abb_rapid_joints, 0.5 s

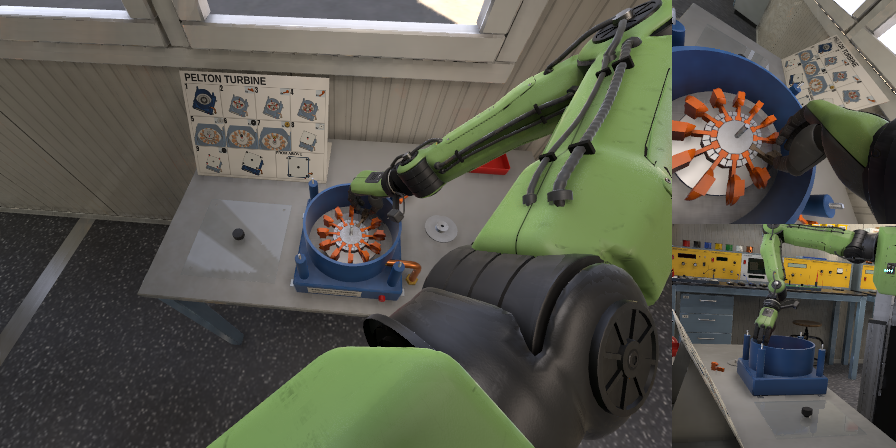R joints -51 105 121 -26 87, 397 -357 127, 4 -11 -99, 95 30 0, 18, tips 15 31 125, 24 63 126, 6 63 125, -10 40 66. Torso joints 707. Base. Head -37 57. Camera 105 -42 708, 43 -33 -84, -61 -80 0
MoveAbsJ [-51.2,105.2,121.2,-25.9,87.2], vmax, fine, tool0;
g_MoveTo 17.6;
Set_thumb [14.8,30.7,124.5];
Set_index [23.6,63.4,125.5];
Set_middle [6.4,63.2,124.9];
Set_ring [-10.1,40.4,65.8];
Set_torso [706.9];
Set_base [0.0,0.0,0.0];
Set_head [-37.3,57.3];

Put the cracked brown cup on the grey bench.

MoveAbsJ [-51.4,104.8,121.2,-25.9,86.8], vmax, fine, tool0;
g_MoveTo 13.3;
Set_thumb [15.4,32.1,124.5];
Set_index [23.6,61.0,125.6];
Set_middle [6.4,61.2,124.4];
Set_ring [-10.1,40.4,66.6];
Set_base [0.1,0.0,0.0];
